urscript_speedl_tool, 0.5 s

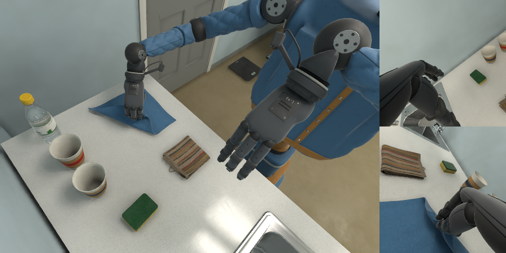R -99 699 524, -1 100 0, -2 0 -100, 0, tips 15 38 124, 24 52 125, 6 52 125, -13 48 121. L 163 370 228, 0 100 0, 71 0 70, 96, tips 17 13 122, 29 -106 123, 6 -107 125, -18 -107 121. Camera 758, 11 82 57, 99 -13 0

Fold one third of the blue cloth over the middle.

speedl(in_tool([0.079, 0.070, 0.033, 0.00, 0.00, 0.00]), a=5) # right
rq_move(255) # right
set_thumb([0.000, 0.000, 0.000]) # right
set_index([0.000, 0.000, 0.000]) # right
set_middle([0.000, 0.000, 0.000]) # right
set_ring([0.000, 0.000, 0.000]) # right
speedl(in_tool([0.000, 0.000, 0.000, 0.00, 0.00, 0.00]), a=5) # left
rq_move(0) # left
set_thumb([0.000, 0.000, 0.000]) # left
set_index([0.000, 0.000, 0.000]) # left
set_middle([0.000, 0.000, 0.000]) # left
set_ring([0.000, 0.000, 0.000]) # left
